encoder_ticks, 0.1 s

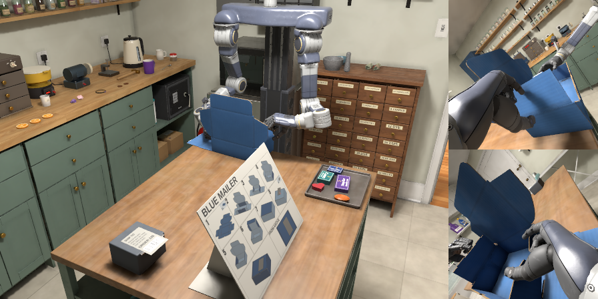R joints -4 -19 14 85 104 -61 -28, 375 -70 952, 8 99 -8, 100 -8 2, 46, tips 25 6 125, 18 90 126, 6 44 73, -10 41 64, -22 39 59. L joints 49 13 -23 87 81 -107 -85, 396 166 1003, 12 -60 -79, -15 78 -61, 32, tips 15 -14 124, 15 -78 125, 7 -44 74, -10 -40 66, -21 -39 60. Torso joints 707. Base. Camera 1812 741 1685, -78 -44 -45, -48 88 -2
2001,1837,2213,3018,3235,1352,1730,46,25,6,125,18,90,126,6,44,73,-10,41,64,-22,39,59,2611,2193,1788,3042,2974,831,1080,32,15,-14,124,15,-78,125,7,-44,74,-10,-40,66,-21,-39,60,707,0,0,2048

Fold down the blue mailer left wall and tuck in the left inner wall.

2003,1838,2213,3005,3235,1349,1720,51,15,1,125,15,92,125,7,44,72,-10,41,63,-21,39,59,2574,2205,1754,3066,2916,842,1097,32,15,-14,124,14,-79,125,7,-44,73,-10,-40,65,-21,-39,60,707,0,0,2048
